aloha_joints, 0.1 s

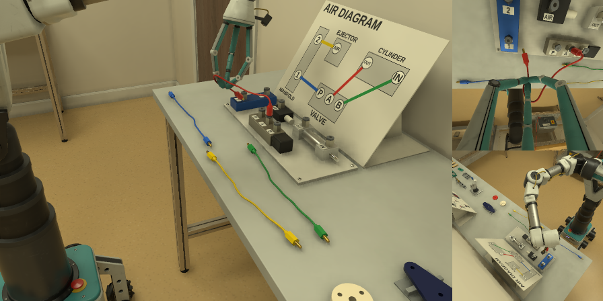R joints 107 15 -110 68 -66 96 -15, 549 -26 106, -28 -15 -95, -40 -88 25, 0, tips 0 -3 200, 5 5 201, -7 5 201. Torso joints 279. Base. Camera 162 -897 494, 35 78 -52, 91 -41 0
[1.875, 0.259, -1.917, 1.184, -1.156, 1.681, -0.266, 0.00, 0.000, -0.003, 0.200, 0.005, 0.005, 0.201, -0.007, 0.005, 0.201, 0.279, 0.000, 0.000, 0.000]

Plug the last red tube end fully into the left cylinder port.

[1.882, 0.249, -1.909, 1.215, -1.192, 1.680, -0.381, 0.12, 0.000, 0.015, 0.193, -0.015, -0.009, 0.190, 0.015, -0.009, 0.190, 0.279, 0.000, 0.000, 0.000]
